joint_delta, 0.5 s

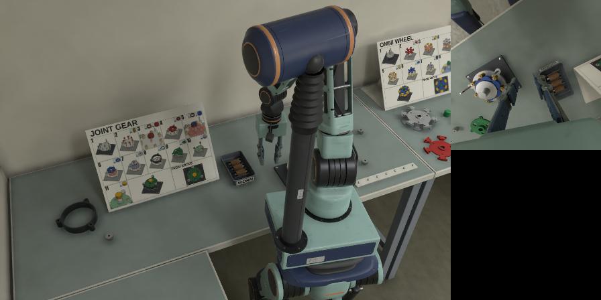R joints 7 18 25 137 -17 28 33, 343 90 130, 1 0 -100, 3 100 0, 40. Torso joints 396. Base. Camera -782 406 1224, 73 -10 -67, -16 -99 -2

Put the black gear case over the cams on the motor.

R502499501501501499498500 B496542500
